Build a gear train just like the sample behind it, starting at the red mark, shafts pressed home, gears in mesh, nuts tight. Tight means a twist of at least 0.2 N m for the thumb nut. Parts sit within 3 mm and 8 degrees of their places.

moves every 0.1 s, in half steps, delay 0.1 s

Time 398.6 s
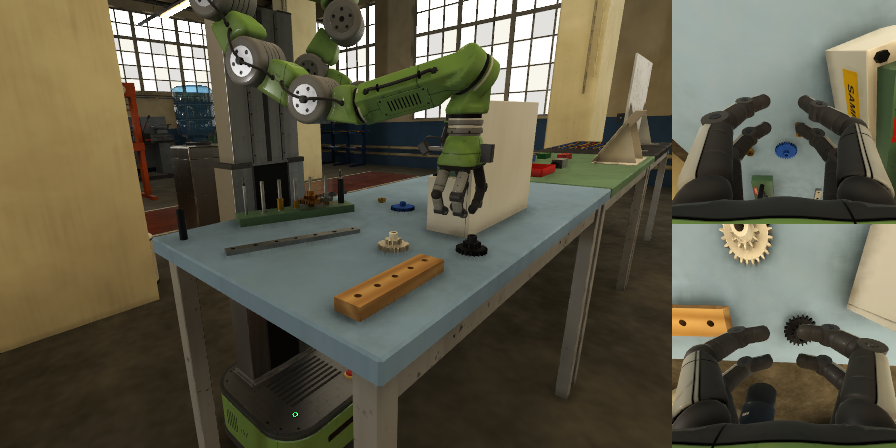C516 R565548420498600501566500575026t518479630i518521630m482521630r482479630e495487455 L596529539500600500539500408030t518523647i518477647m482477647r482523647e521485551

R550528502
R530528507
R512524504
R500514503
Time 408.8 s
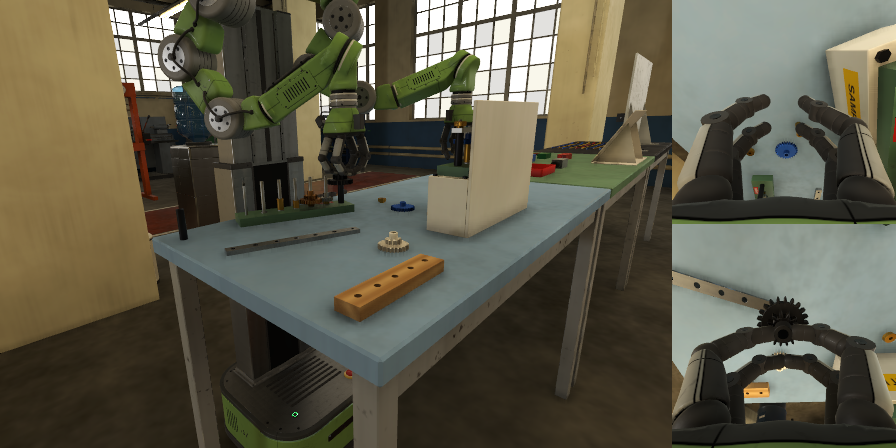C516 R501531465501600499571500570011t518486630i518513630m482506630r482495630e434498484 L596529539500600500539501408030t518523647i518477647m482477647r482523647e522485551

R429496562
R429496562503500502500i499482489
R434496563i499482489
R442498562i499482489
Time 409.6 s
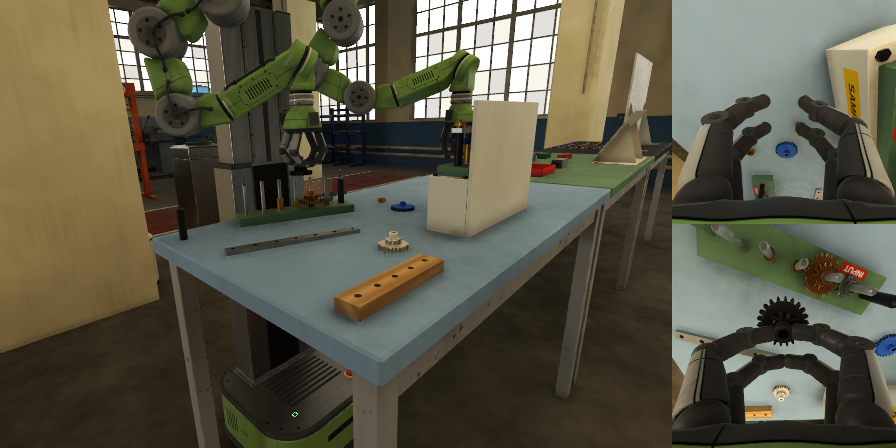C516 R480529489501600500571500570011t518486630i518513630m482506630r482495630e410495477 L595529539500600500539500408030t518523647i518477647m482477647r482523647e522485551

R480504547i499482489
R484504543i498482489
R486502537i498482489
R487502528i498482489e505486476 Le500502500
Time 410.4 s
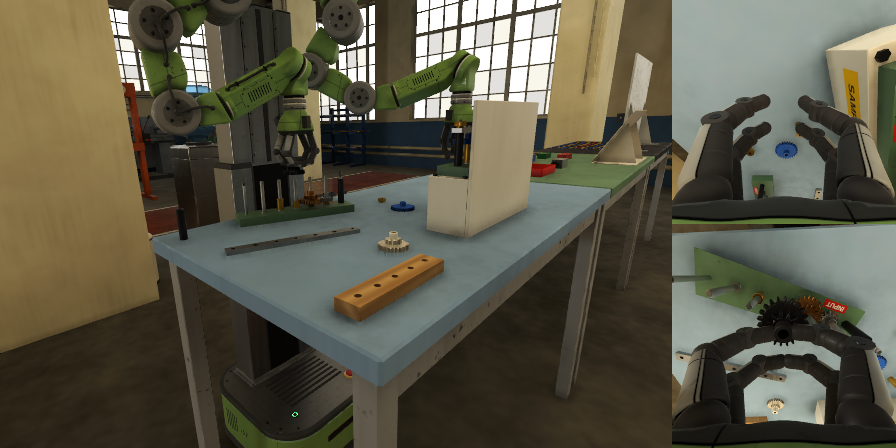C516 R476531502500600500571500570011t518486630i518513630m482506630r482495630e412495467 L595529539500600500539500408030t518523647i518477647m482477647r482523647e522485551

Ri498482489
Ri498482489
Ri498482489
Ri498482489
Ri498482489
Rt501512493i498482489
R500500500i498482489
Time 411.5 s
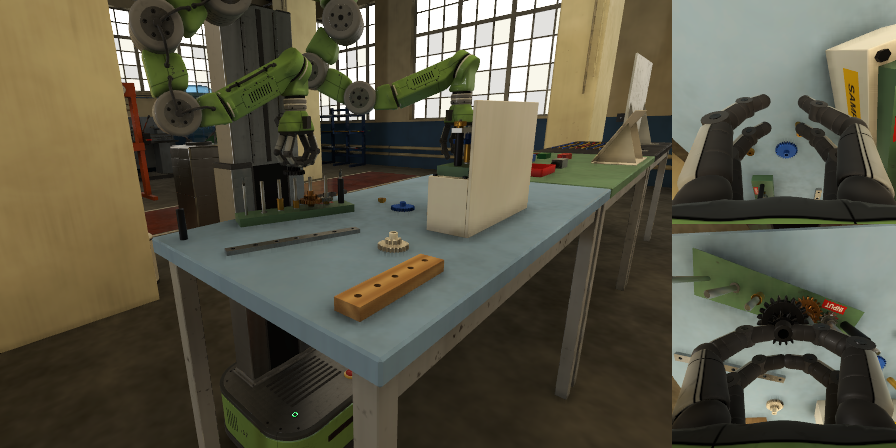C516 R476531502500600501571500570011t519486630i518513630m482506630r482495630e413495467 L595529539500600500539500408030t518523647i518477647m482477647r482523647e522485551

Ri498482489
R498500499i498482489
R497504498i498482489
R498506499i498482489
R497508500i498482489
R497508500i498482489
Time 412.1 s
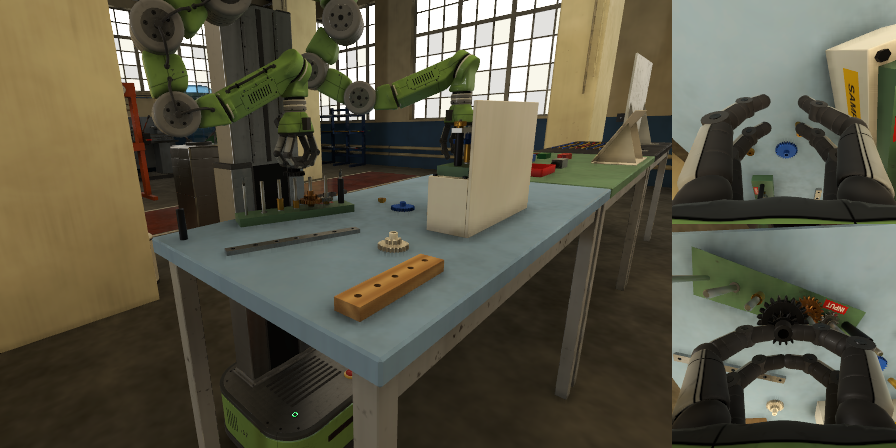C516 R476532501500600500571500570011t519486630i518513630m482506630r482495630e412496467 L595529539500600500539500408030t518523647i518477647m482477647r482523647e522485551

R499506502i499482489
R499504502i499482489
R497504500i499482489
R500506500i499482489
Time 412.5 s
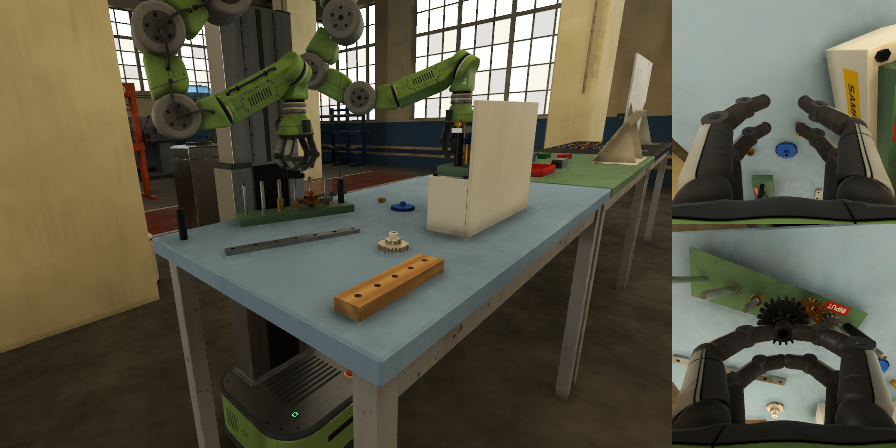C516 R475534502500600501571500570011t519486630i518513630m482506630r482495630e412497467 L595529539500600500539500408030t518523647i518477647m482477647r482523647e522485551

R500506500i499482489
R497508500i499482489
R497510500
R499508502
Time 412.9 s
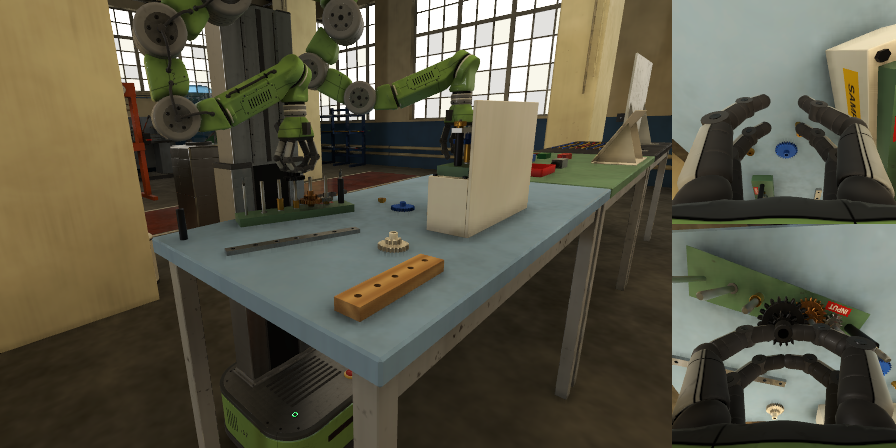C516 R476535502500600501571500570011t519486630i518513630m482506630r482495630e412498467 L595529539500600500539500408030t518523647i518477647m482477647r482523647e522485551

hold
hold
hold
R499510502
R499518502
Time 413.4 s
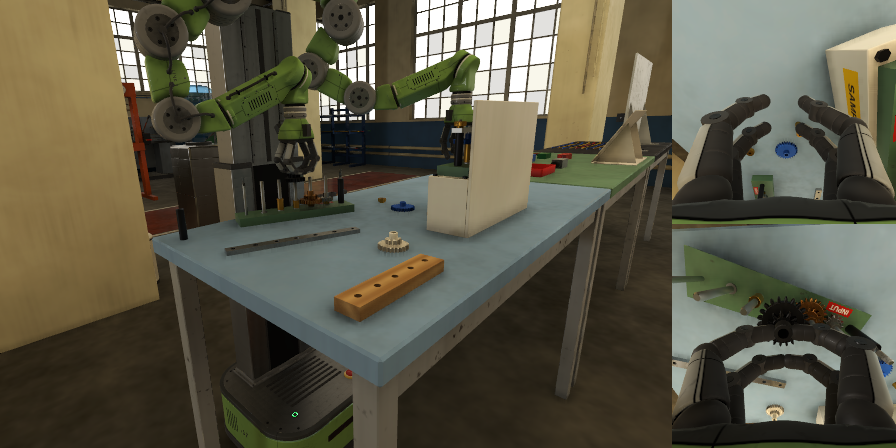C516 R476536502500600501571500570011t519486630i518513630m482506630r482495630e412498467 L595529539500600500539500408030t518523647i518477647m482477647r482523647e522485551

R499522502e498520499
R499524502
R497526500
R499524502
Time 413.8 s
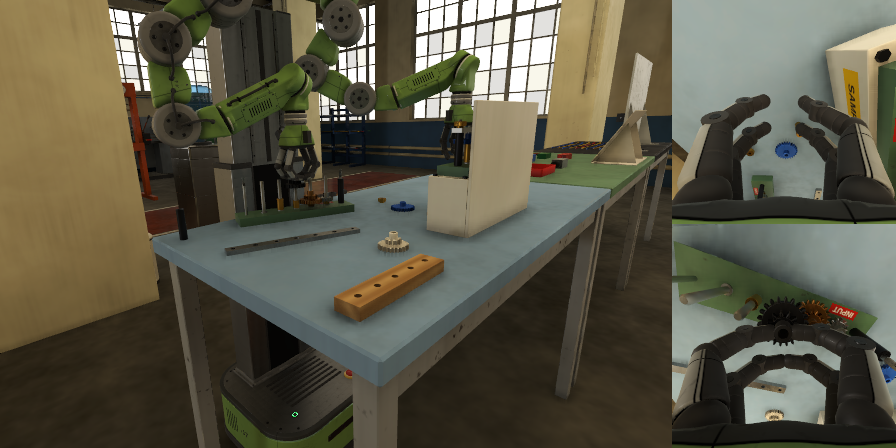C516 R476541501500600501571500570011t519486630i518513630m482506630r482495630e411502467 L595529539500600500539500408030t518523647i518477647m482477647r482523647e522486551

R499522502
R499520502
R497514500
R497510500
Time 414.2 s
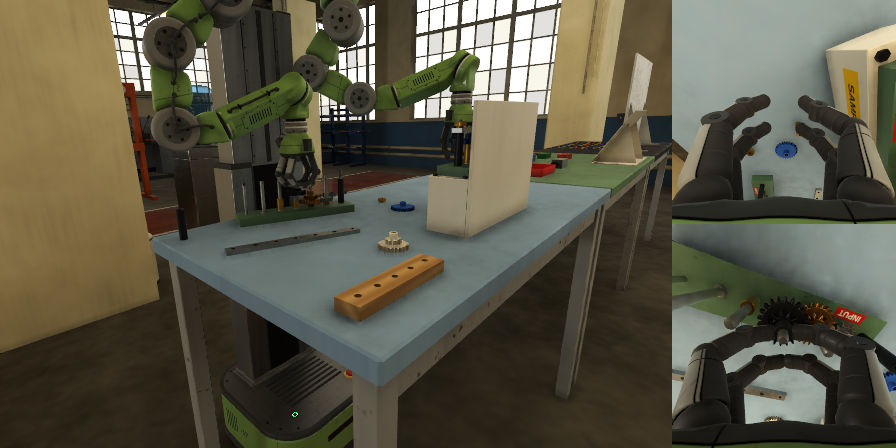C516 R476546501500600501571500570011t519486630i518513630m482506630r482495630e410504466 L595529539500600500539501408030t518523647i518477647m482477647r482523647e522485551

R499508502
R499508502
R497506500
R497506500
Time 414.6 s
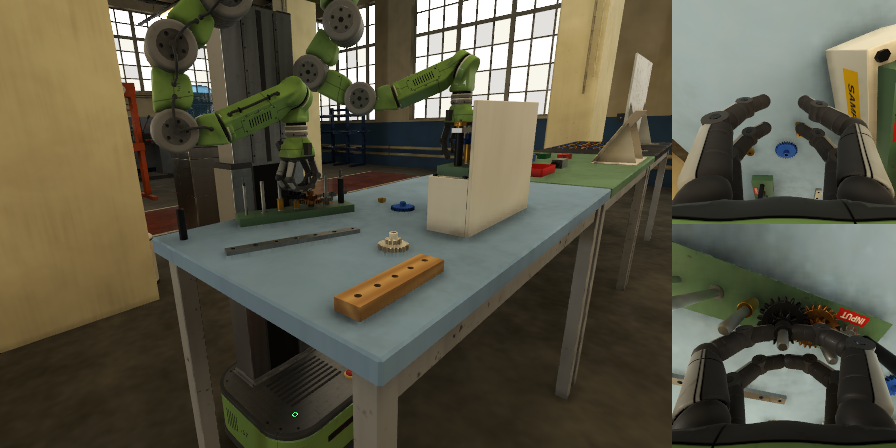C516 R476548501500600501571500570011t519486630i518513630m482506630r482495630e410504466 L595529539500600500539501408030t518523647i518477647m482477647r482523647e522485551

R499504502
hold
hold
Rt500509495i500486492m500487492r500513492
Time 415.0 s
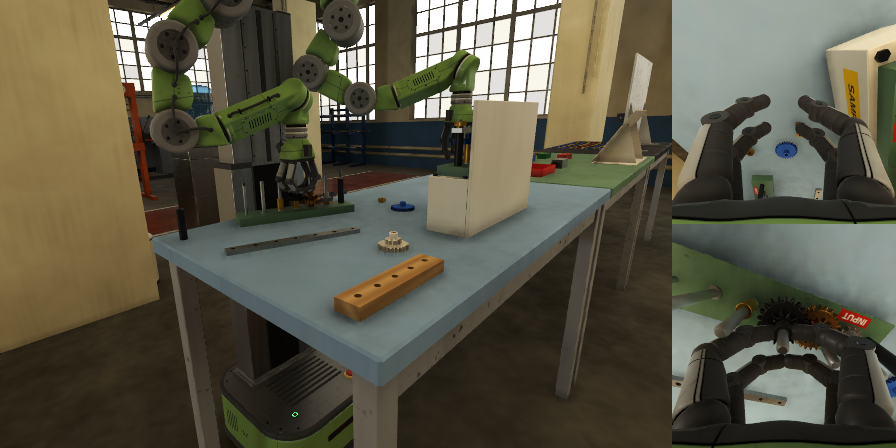C516 R476549501500600501571500570011t519486630i518513630m482506630r482495630e410504466 L595529539500600500539501408030t518523647i518477647m482477647r482523647e522486551

Rt500503499i500495498m500495498r500505498
Rt500499500i500500501m500501500r500499500
Rt500499500i500501500
Rt500498500i500502500m500502500r500498500
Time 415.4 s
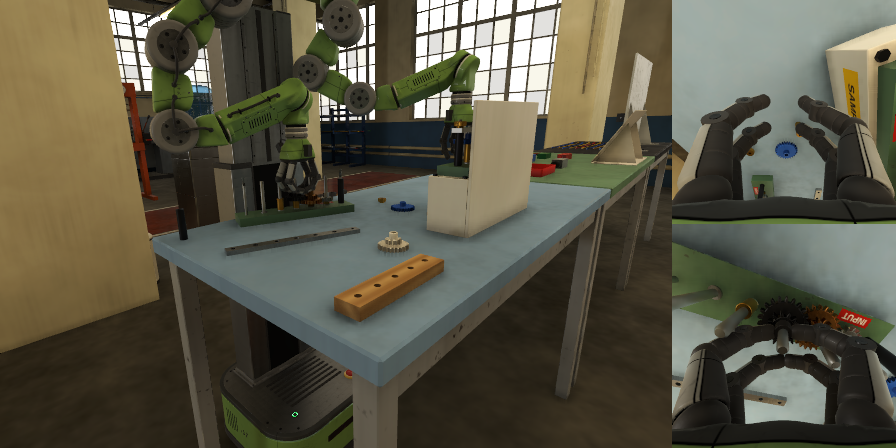C516 R476549502500600501571500570014t519484631i518515631m482507631r482493631e410504466 L595529539500600500539500408030t518523647i518477647m482477647r482523647e522486551

Rt500498499i500502499m500502499r500498499
R498500499t500495500i500505499m500507500r500493500
Rt500493500i500508500m500512500r500487500
Rt500496500i500506500
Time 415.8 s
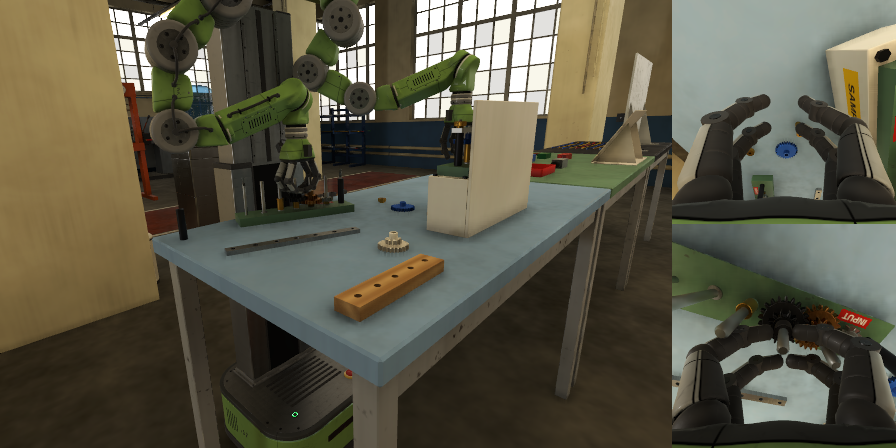C516 R476549501500600501571500570026t519479631i518520631m482515630r482485630e410504466 L595529539500600500539500408030t518523647i518477647m482477647r482523647e522485551

Rt500499500i500502500
Rt500502500
hold
R499498502m500501500
R499490502
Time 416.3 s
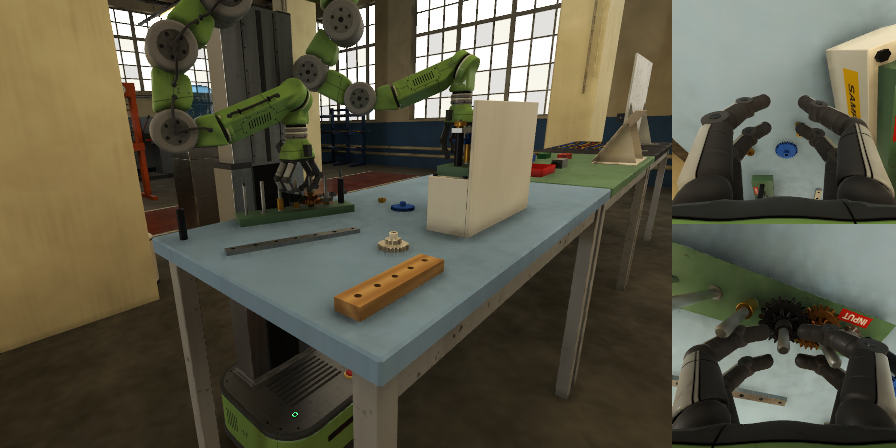C516 R476549501500600501571500570025t519480631i518521631m482520631r482480631e410504466 L595529539500600500539500408030t518523647i518477647m482477647r482523647e522486551

R499482502
R500472500
R500464500
R499460502
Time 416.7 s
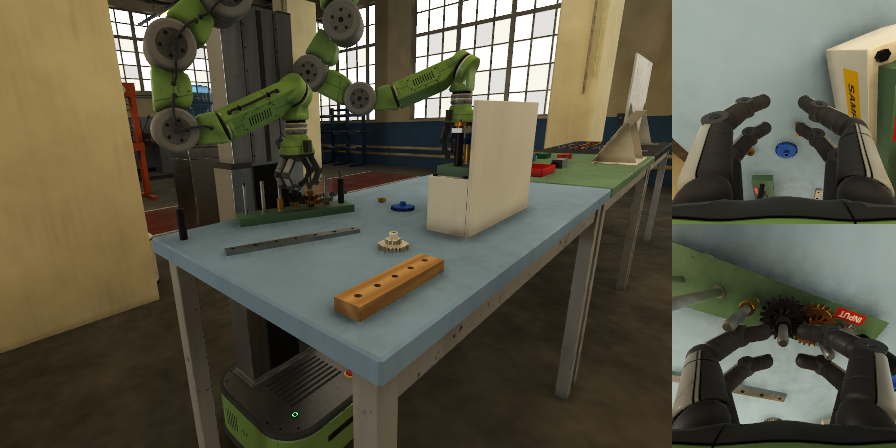C516 R476543501500600501571499570025t519480631i518521631m482520631r482480631e411503467 L595529539500600500539500408030t518523647i518477647m482477647r482523647e522485551

R499462502
R500466500
R500472500
R499484502
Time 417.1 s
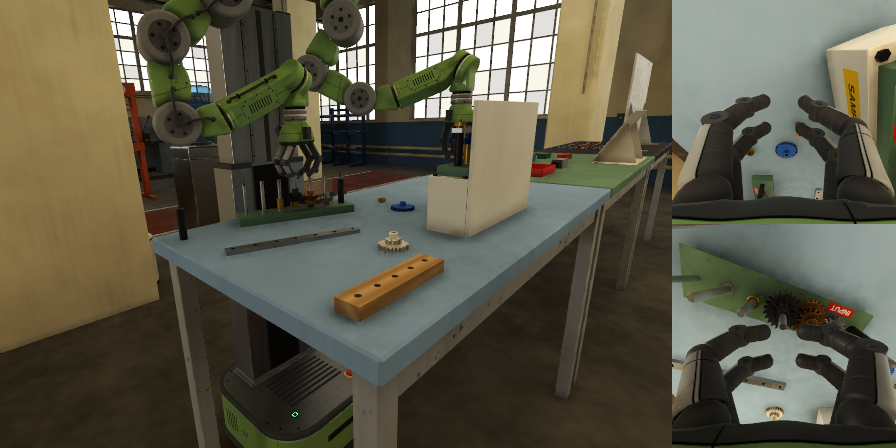C516 R476535502500600501571499570025t519480631i518521631m482520631r482480631e412499467 L595529539500600500539500408030t518523647i518477647m482477647r482523647e522486551

hold
hold
hold
hold
R506500485
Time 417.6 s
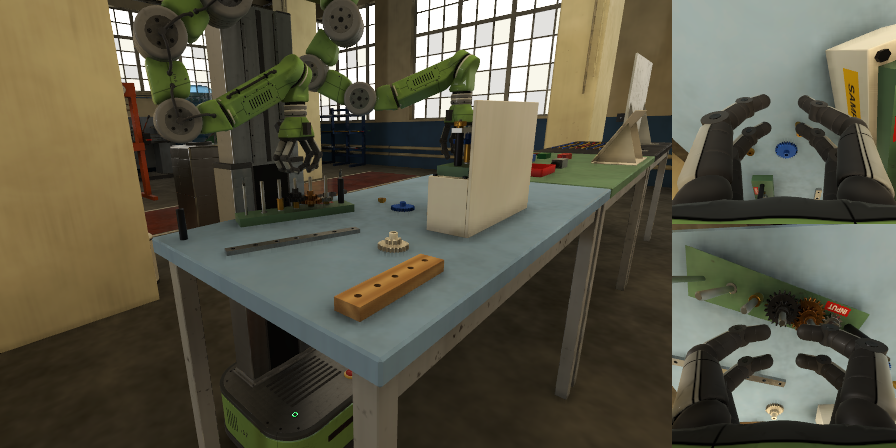C516 R476535501500600501571500570025t519480631i518521631m482520631r482480631e412499467 L595529539500600500539500408030t518523647i518477647m482477647r482523647e522485551

R514498468
R519496454
R524496443
R536500430
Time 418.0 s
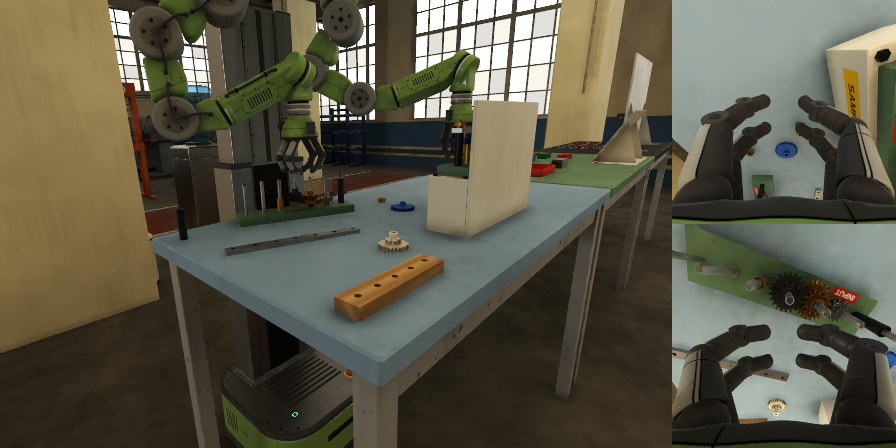C516 R481534490500600501571499570025t519480631i518521631m482520631r482479631e410497475 L595529539500600500539500408030t518523647i518477647m482477647r482523647e522486551

R548506421
R558510418498498499500
R563514417497496498500
R566518420
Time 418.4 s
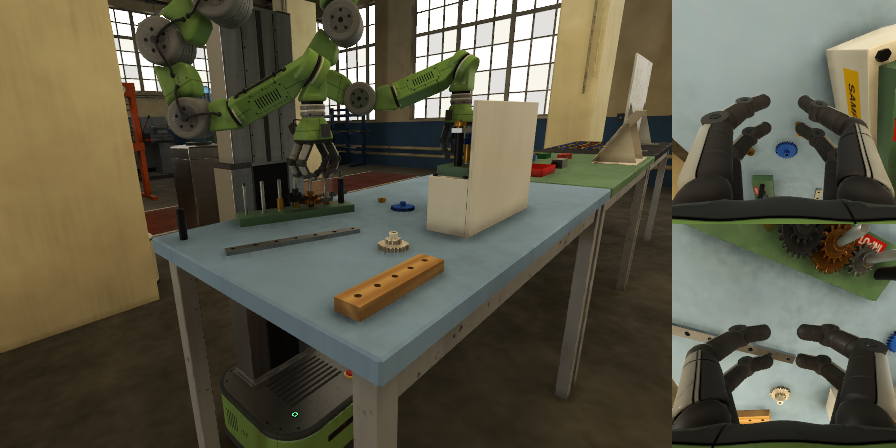C516 R492537475500600501570499571025t519480631i518521631m482520631r482480631e420498486 L595529539500600500539500408030t518523647i518477647m482477647r482523647e522486551

R567518422498496499500
R568518424
R568518424497498498500
R567518425497496498500
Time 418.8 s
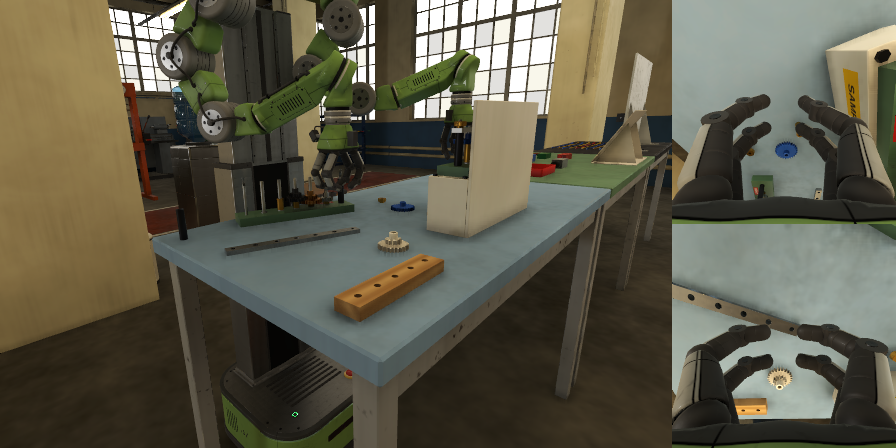C516 R508542456500600501569499573025t519480631i518521631m482520631r482479631e438501484 L596529539500600500539500408030t518523647i518477647m482477647r482523647e522486551

R567518425
R568516424498498499500e577498462 Le500502500
R568518424498498499500
R565520431497496498500
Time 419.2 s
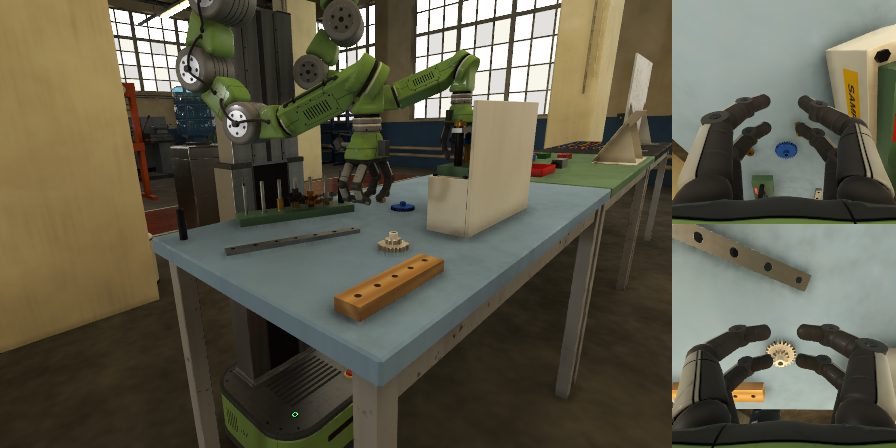C516 R523546440499600501567500574025t519480631i518521631m482520631r482479631e455501475 L596530539500600500539500408030t518523647i518477647m482477647r482523647e522486551

R558524438
R545528452
R535530466
R523526479
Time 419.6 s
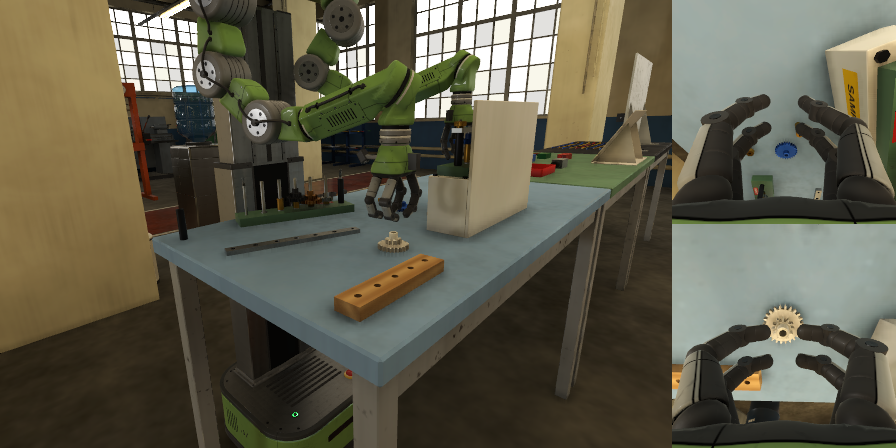C516 R532552431499600501566500575025t519480631i518521631m482520631r482479631e466501468 L596530539500600500539500408030t518523647i518477647m482477647r482523647e522486551

R514520488
R506510495
R503502500
hold
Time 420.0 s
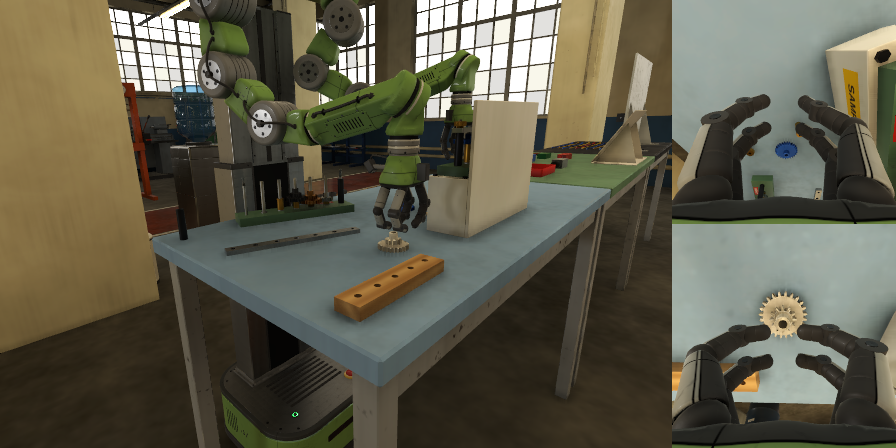C516 R534555429500600500566500575025t519480631i518521631m482520631r482479631e467501467 L596529539500600500539500408030t518523647i518477647m482477647r482523647e522486551

hold
hold
R497504500500506500500
R496512499500512500500
R497514498500516500500
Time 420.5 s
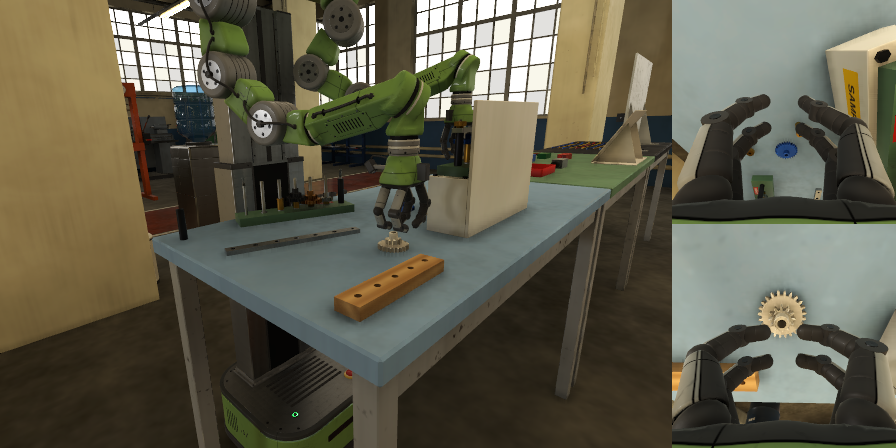C516 R534555429500600500569500573025t519480631i518521631m482520631r482479631e467502467 L596529539500600500539500408030t518523647i518477647m482477647r482523647e522486551

R497514498500516500500
R496514499501514498500
R496514499501510498500
R497512500
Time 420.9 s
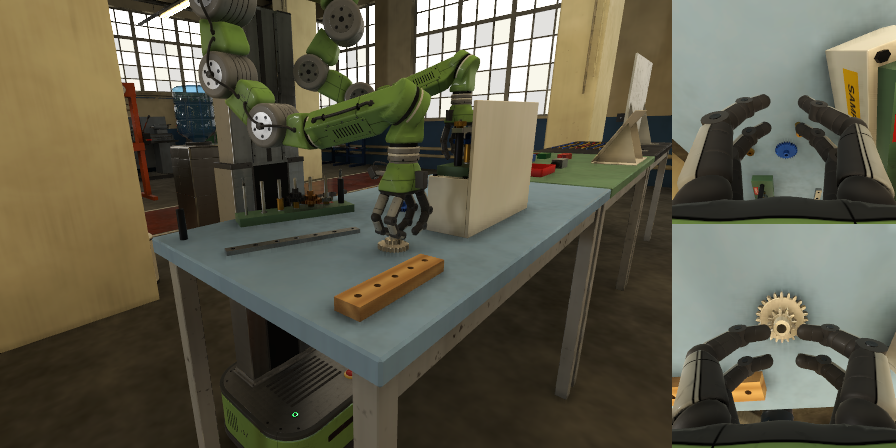C516 R533559428500600501576499565025t519480631i518521631m482520631r482479631e467503467 L596529539500600500539500408030t518523647i518477647m482477647r482523647e522486551

R497512500
R497508500
hold
hold
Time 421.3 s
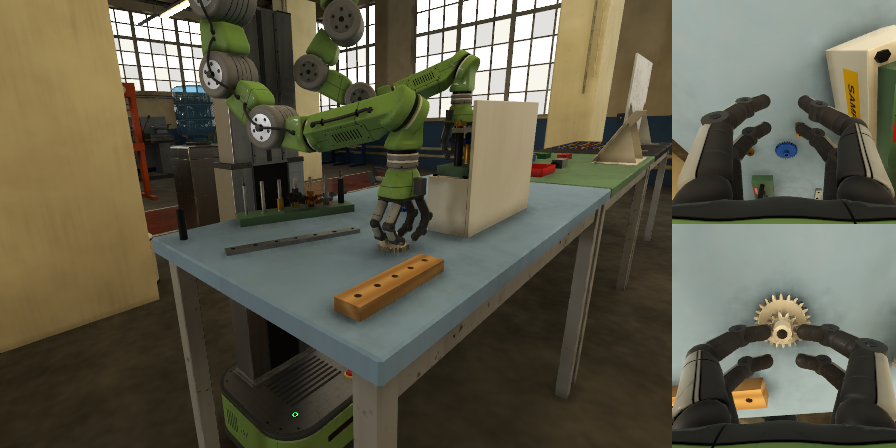C516 R533561428500600501577499564026t518479631i518521631m482520631r482479631e467503467 L596529539500600500539500408030t518523647i518477647m482477647r482523647e522486551

hold
Rt499499500
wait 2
R497500500
Rt500503500i500497500m500497500r500503500
Rt500505500i500495500m500495500r500505500
Ri500499500
Rt501500500i500501500m500495500r500505500
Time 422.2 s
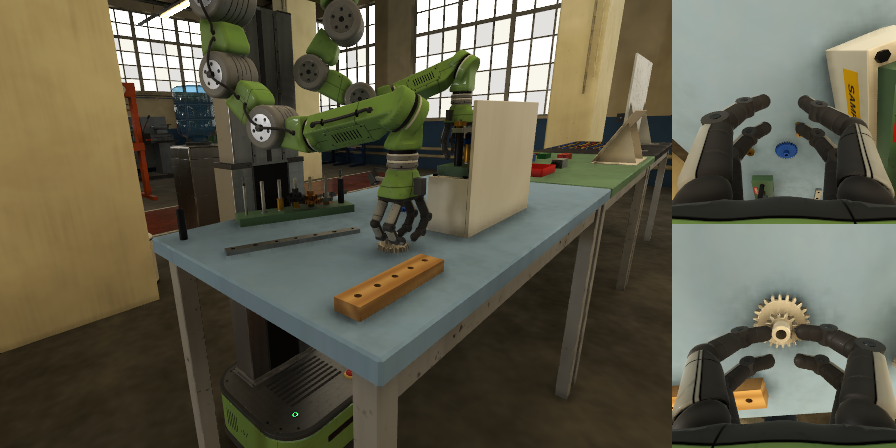C516 R533561428500600501577499564021t518483631i518520631m482516631r482484631e467503467 L596529539500600500539500408030t518523647i518477647m482477647r482523647e522486551

Rt501498500m500495500r500505500
Rm500495500r500505500
Rm500495500r500505500
Rm500495500r500505500
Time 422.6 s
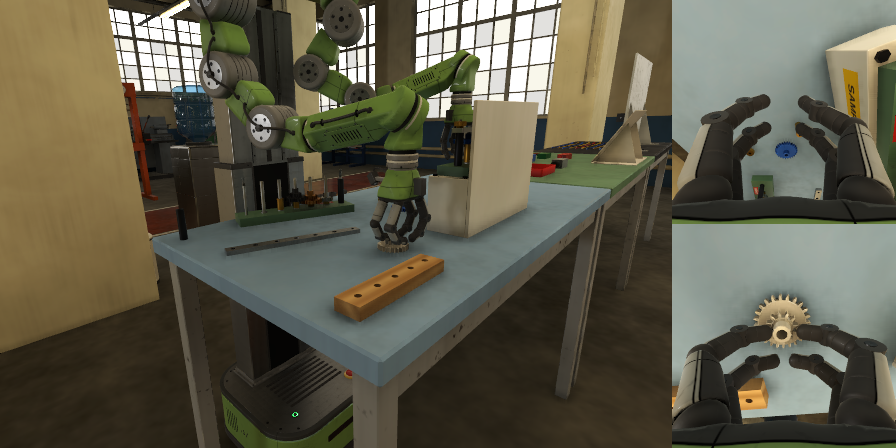C516 R533561428500600501577499564023t519481630i518521631m482511631r482488631e467504467 L596529539500600500539501408030t518523647i518477647m482477647r482523647e522486551

Rm500495500r500505500
Rm500495500r500505500
Rt500502500i500498499m500499499r500501499
Rt500504499i500494498m500497498r500503498
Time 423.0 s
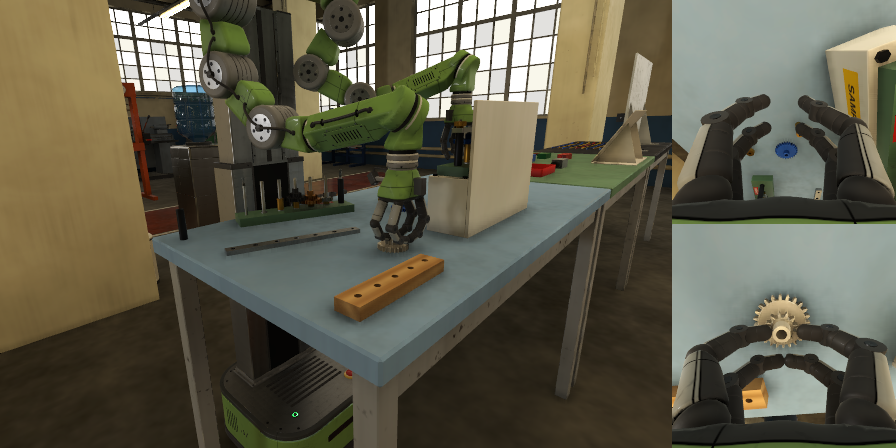C516 R533561428500600501577499564023t519481630i518520631m482507631r482493631e467504467 L596529539500600500539500408030t518523647i518477647m482477647r482523647e522486551

Rt500506499i500493498m500495497r500505497
Rt500503499i500495498m500496498r500504498
Rt500500499i500499500m500499500r500501500
Rt500498500i500501500m500502501r500498501
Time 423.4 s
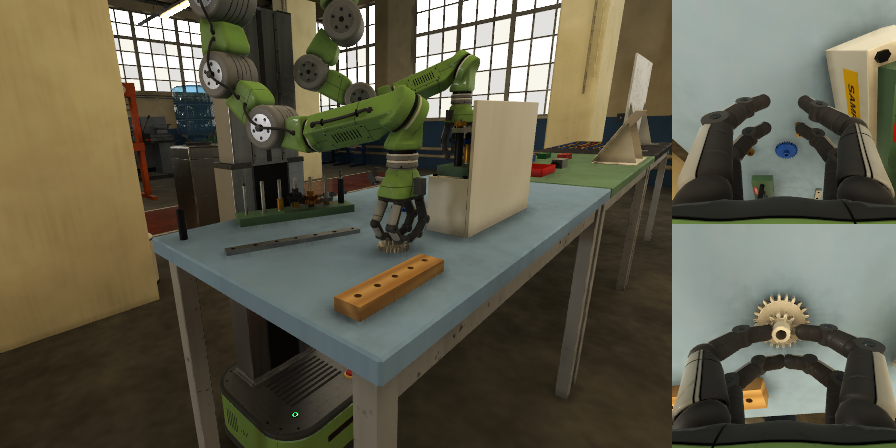C516 R533561428500600501577499564021t519482630i518520631m482507630r482493630e467504467 L596529539500600500539500408030t518523647i518477647m482477647r482523647e522486551

Rt500497500i500502500m500503501r500497501
Rt500497500i500503500m500503500r500497500
Rt500496500i500504500m500503500r500497500
Rt500495501i500504500m500504500r500496500
Rt500495501i500502500
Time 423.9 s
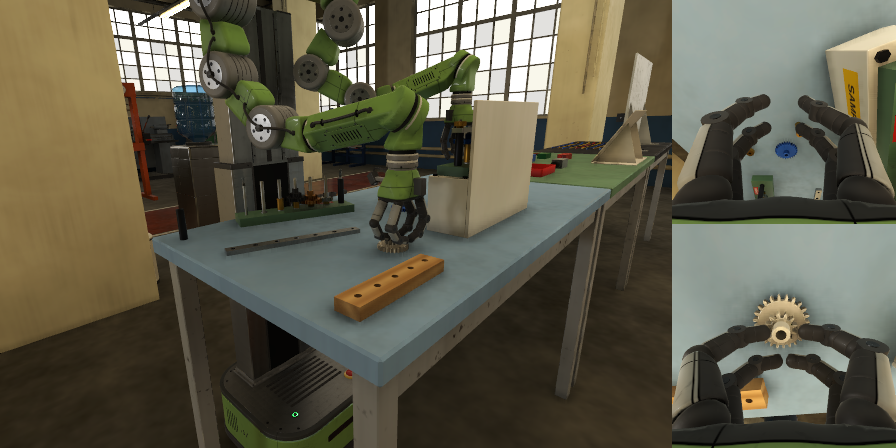C516 R533561428500600501577499564030t519478630i518524631m482511631r482489631e467504467 L596529539500600500539500408030t518523647i518477647m482477647r482523647e522486551

Rt500496501i500499500
Ri500497500
Rt500498500i500496500
Rt500502500m500506500r500494500
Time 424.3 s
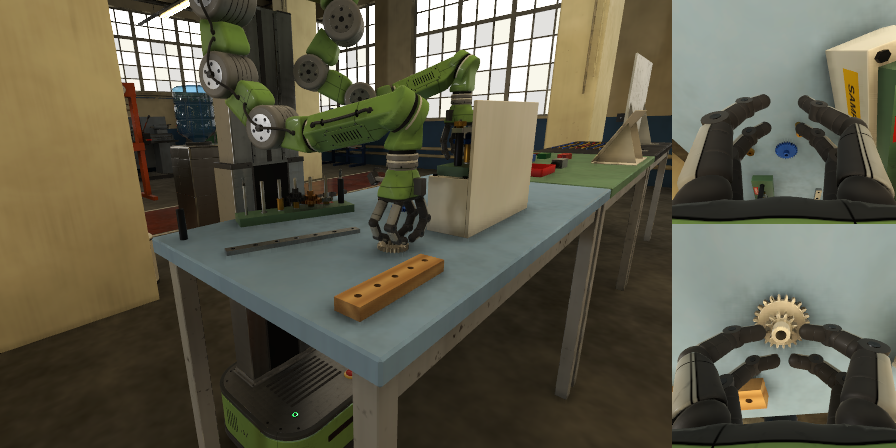C516 R533561428500600501577499564031t519474630i518521631m482513631r482487631e467504467 L596529539500600500539501408030t518523647i518477647m482477647r482523647e522486551

Rt500505500m500507500r500493500
Rm500507500r500493500
hold
R497498500t500503500
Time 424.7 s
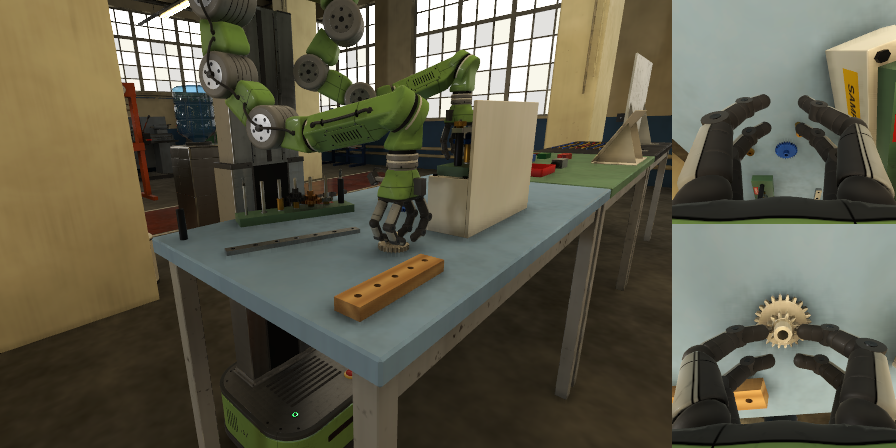C516 R533561428500600501577499564027t519478631i518521631m482519631r482481631e467504467 L596529539500600500539500408030t518523647i518477647m482477647r482523647e522486551

R497496500i500498499
Rt499503499
hold
hold
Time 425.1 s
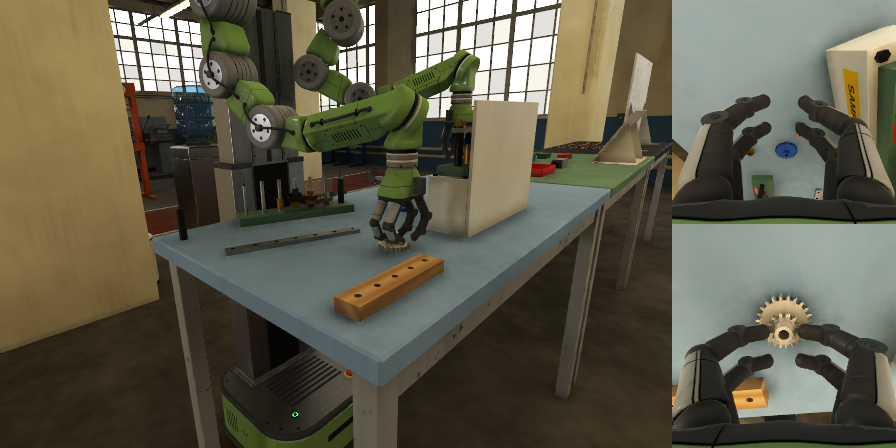C516 R533561428500600501577499564027t518479631i518522632m482520631r482480631e467503467 L596529539500600500539501408030t518523647i518477647m482477647r482523647e522486551

Ri500496498
R497498500t500503499
Rt500503499
R496498499t500504498i500495498
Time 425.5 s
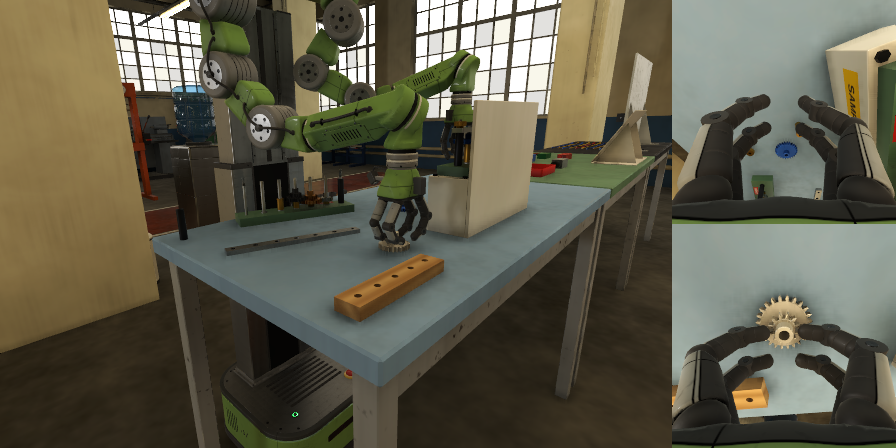C516 R533561428500600501577499564027t518479631i518522632m482520631r482480631e467503467 L596529539500600500539501408030t518523647i518477647m482477647r482523647e522486551

Ri500495497
hold
Ri500494497
R499498502
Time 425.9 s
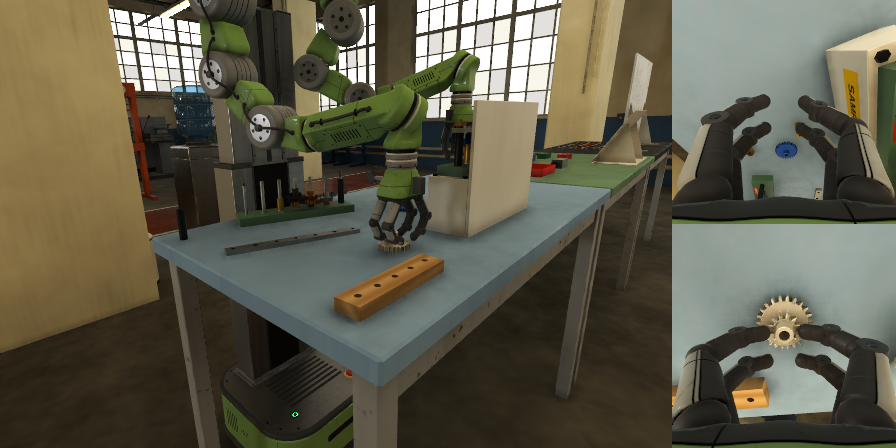C516 R533561428500600501577499564027t518479631i518522631m482520631r482480631e466504467 L596529539500600500539501408030t518523647i518477647m482477647r482523647e522486551

Rt501504497i500493497
R499496502
R500496500i500492497
hold
Rt500505498i500492497
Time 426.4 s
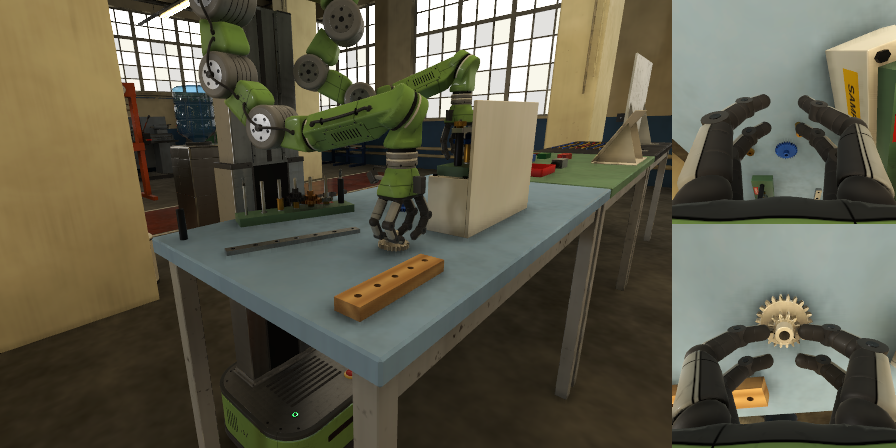C516 R533560428500600501577499564027t519479631i518522631m482520631r482480631e467503467 L596529539500600500539500408030t518523647i518477647m482477647r482523647e522486551

Rt500505497i500491496
hold
Rt500506497
Ri500490496
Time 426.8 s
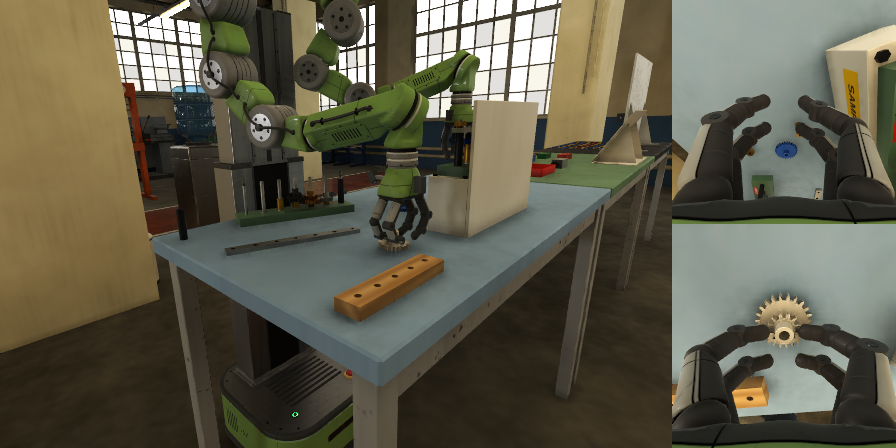C516 R533560428500600501577499564027t519479631i518522631m482520631r482480631e467503467 L596529539500600500539500408030t518523647i518477647m482477647r482523647e522486551

hold
Rt499503498i500493496m500503500r500497500
Rt499502498i500494496m500504500r500496500
Rt499501498
Ri500495496
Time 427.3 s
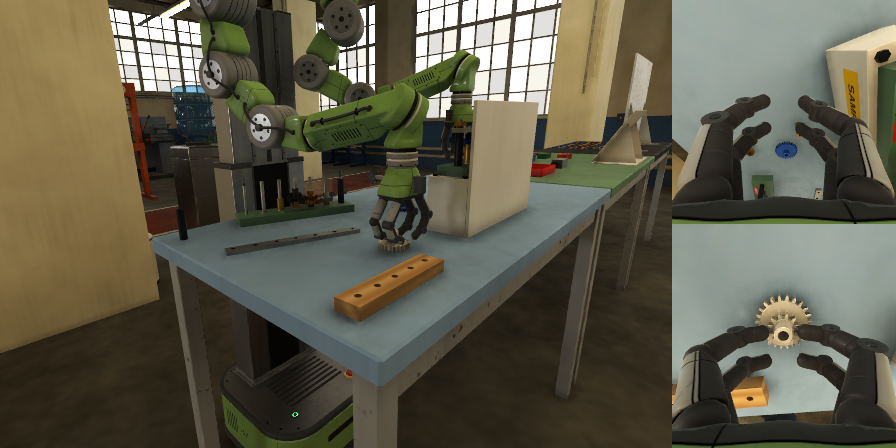C516 R533560428500600501577499564027t518477630i518521630m482524631r482476631e467503467 L596529539500600500539501408030t518523647i518477647m482477647r482523647e522486551

Rt500502498i500496497
Rt500502498i500497497
Ri500498499
hold
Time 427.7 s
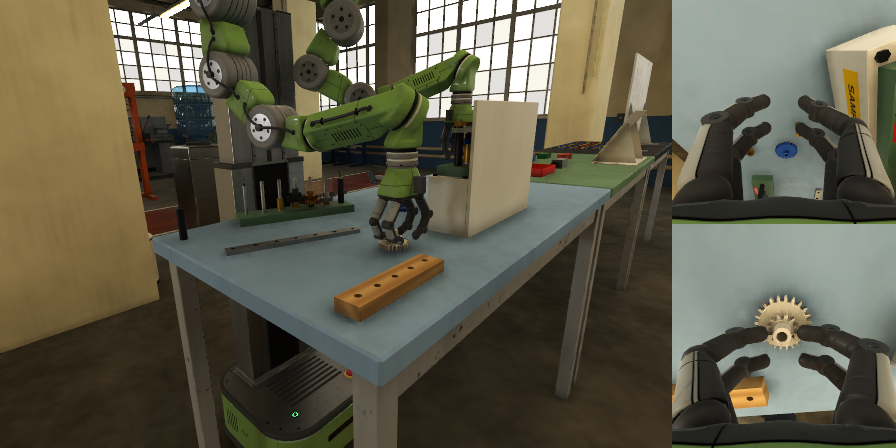C516 R533560428500600501577499564028t518477629i518521629m482524631r482476631e467503467 L596529539500600500539501408030t518523647i518477647m482477647r482523647e522486551

R497496500i500499500
Rt501501500
Ri500499500
Ri500501500
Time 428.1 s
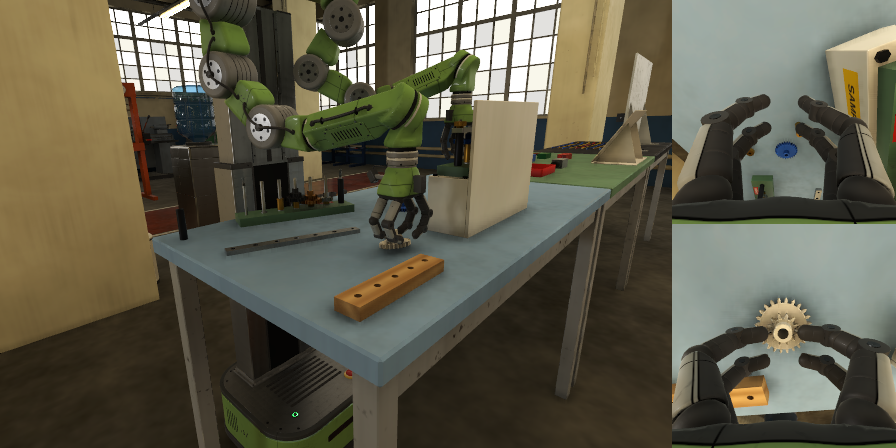C516 R533560428500600501577499564027t519478629i518521629m482524631r482476631e467503467 L596529539500600500539500408030t518523647i518477647m482477647r482523647e522486551

Rt500500501
Rt500499501i500503501
Rt500498501
R500498500
Ri500501501
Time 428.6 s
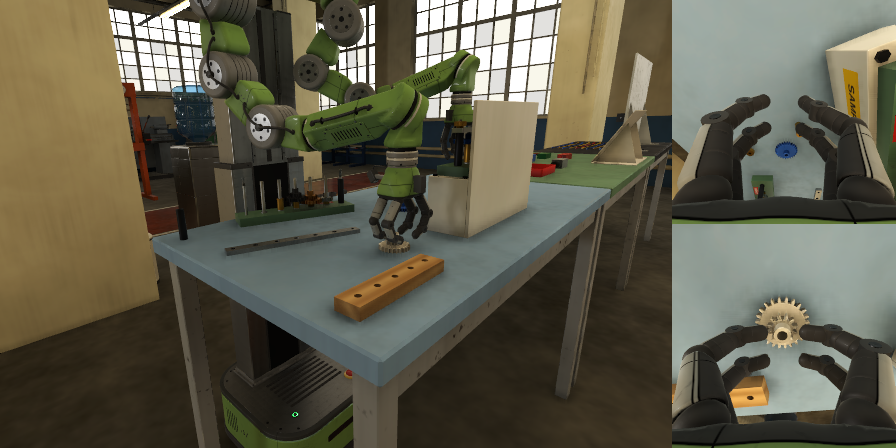C516 R533560428500600501577499564031t519476630i518523630m482524631r482476631e467503467 L596529539500600500539501408030t518523647i518477647m482477647r482523647e522486551

R500500497
hold
R498498496
hold
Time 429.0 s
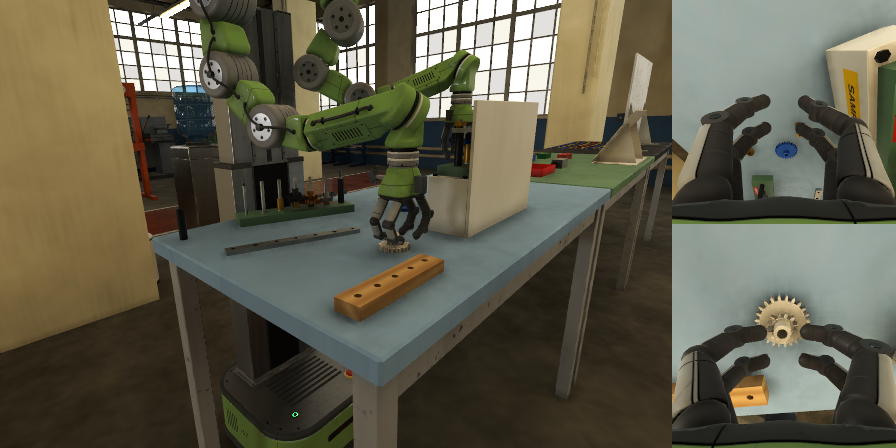C516 R533560427500600501577499564032t519476630i518524631m482524631r482476631e467503467 L596529539500600500539501408030t518523647i518477647m482477647r482523647e522486551

Rt500505500i500495500m500495500r500505500
hold
Rt500505500i500495500m500495500r500505500
Rt500499500i500499499m500498499r500502499
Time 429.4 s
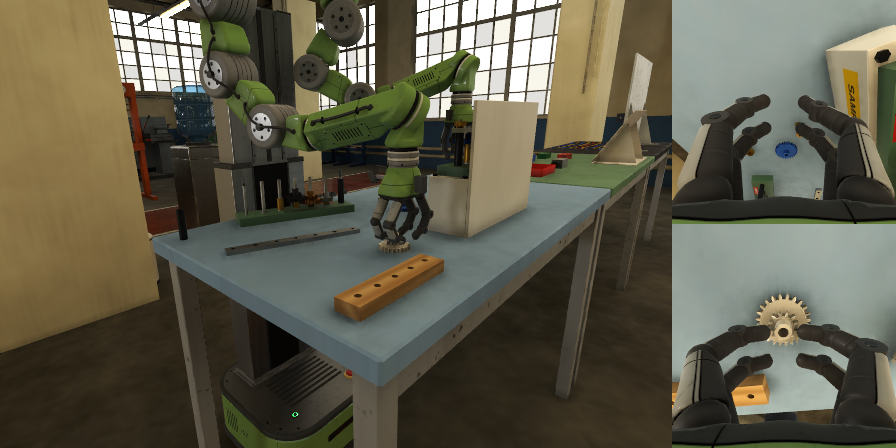C516 R533560427500600501577499564023t519481630i518520631m482520631r482480631e467503467 L596529539500600500539500408030t518523647i518477647m482477647r482523647e522486551

Rt500501499i500496498m500495498r500505498
Rt500501500i500499500m500499500r500501500
Rt500501499i500497499m500497499r500503499
Rt500501501i500501501m500501501r500499501
R499500502
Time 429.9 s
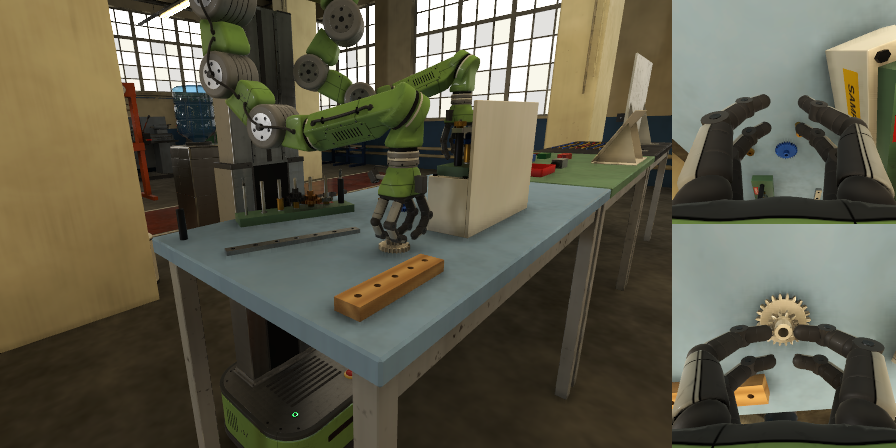C516 R534560427500600501577499564021t519482631i518518630m482518631r482482631e467503467 L596529539500600500539500408030t518523647i518477647m482477647r482523647e522486551

Ri500501501
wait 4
R497500500
R497502500
hold
R497500500
